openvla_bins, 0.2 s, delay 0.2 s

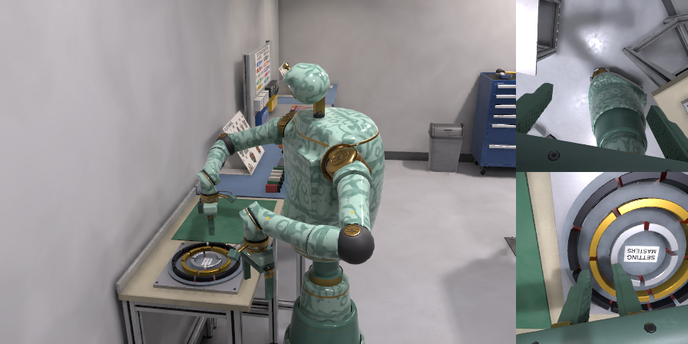R -172 217 1808, 3 94 35, 6 34 -94, 25. L -1 320 1371, 3 94 35, -52 -29 81, 110. Base. Camera 1804, -3 -94 -35

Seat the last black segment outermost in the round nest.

131 115 164 128 128 128 58 128 128 128 128 128 128 255 128 128 128
